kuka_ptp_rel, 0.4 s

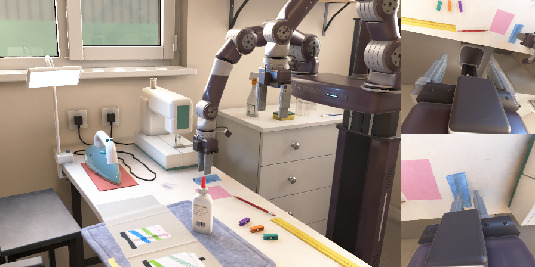R joints -3 69 21 68 0 21 -2, 501 -170 38, 0 0 -100, 9 -100 0, 27. L joints -11 22 17 101 0 40 11, 443 118 314, 0 0 -100, 0 -100 0, 94. Torso joints 795. Camera 1174 1020 551, -46 -85 -27, -88 47 3

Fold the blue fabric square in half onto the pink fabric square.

R: PTP_REL {A1 -0.29, A2 4.62, A3 -0.92, A4 -3.91, A5 -0.01, A6 0.51, A7 0.49}
R: GRIP(21.2)
L: PTP_REL {A1 0.01, A2 -0.05, A3 0.02, A4 0.06, A5 0.00, A6 -0.03, A7 -0.01}
